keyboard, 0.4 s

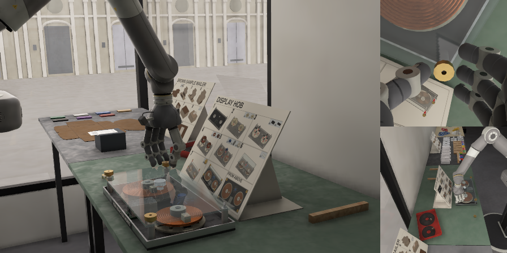R -89 357 1324, 0 100 0, -74 0 68, 32, tips 0 -29 176, 30 26 178, 0 27 178, -30 26 178. Base. Camera 1292, -1 19 98, 100 4 0

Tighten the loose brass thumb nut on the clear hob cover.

> f1 q46
